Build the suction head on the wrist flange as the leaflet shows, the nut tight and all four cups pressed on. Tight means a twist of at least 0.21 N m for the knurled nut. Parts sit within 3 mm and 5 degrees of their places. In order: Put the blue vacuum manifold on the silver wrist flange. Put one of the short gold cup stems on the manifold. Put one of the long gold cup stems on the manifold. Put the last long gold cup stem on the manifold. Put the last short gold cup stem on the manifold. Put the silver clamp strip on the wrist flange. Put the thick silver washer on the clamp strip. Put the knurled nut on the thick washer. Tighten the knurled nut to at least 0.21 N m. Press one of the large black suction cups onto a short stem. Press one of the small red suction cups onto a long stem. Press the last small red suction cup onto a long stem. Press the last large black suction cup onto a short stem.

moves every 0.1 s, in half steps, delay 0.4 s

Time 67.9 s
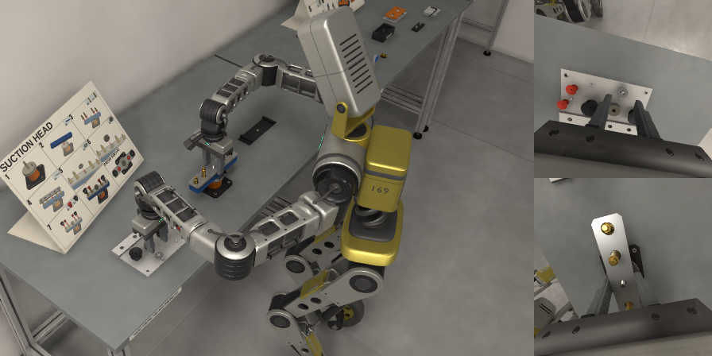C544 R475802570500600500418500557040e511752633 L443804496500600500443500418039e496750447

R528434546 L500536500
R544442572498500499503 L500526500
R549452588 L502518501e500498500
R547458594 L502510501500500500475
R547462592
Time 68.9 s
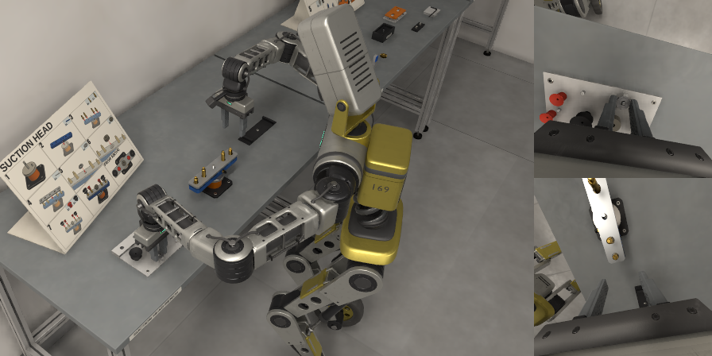C544 R490782597499600499419500558055e526744655 L443815497500600500443500418023e495753447

R548468590e586496539
R547470587
R544476582
R539484571
R526498549501500498504
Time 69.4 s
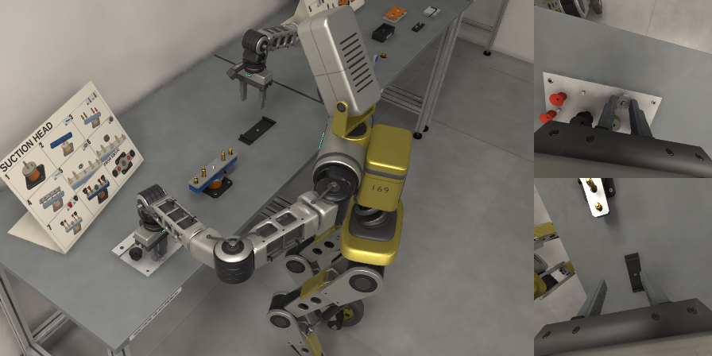C544 R503773621500600500419500558059e548740670 L443815497499600500443500418023e496754447

R511510526
R503510510500500500497
hold
hold
hold
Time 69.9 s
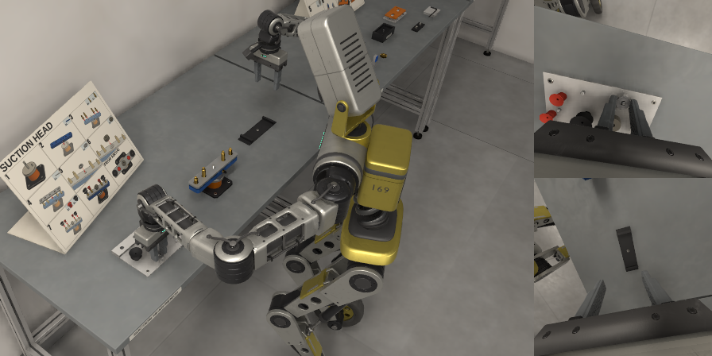C544 R513769638500600500419500558063e567743676 L443815497499600500443500418023e496754447

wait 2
L503472500
L505440504
L514422528
L527426555
L534442575e479472529
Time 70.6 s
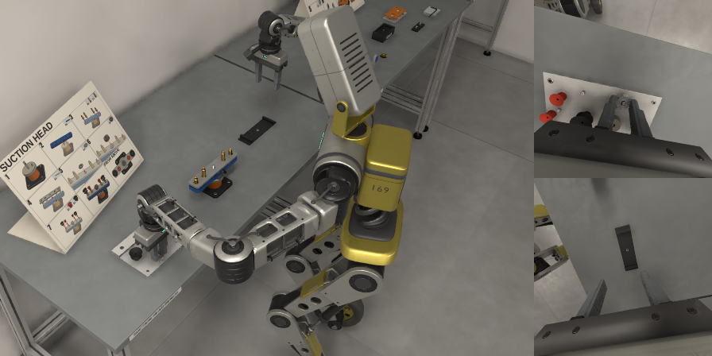C544 R513770639500600499419500558060e568744676 L443815497499600500443500418023e496754447

L537460585e475474537
L541472590
L543478594
L542478598
L541482600
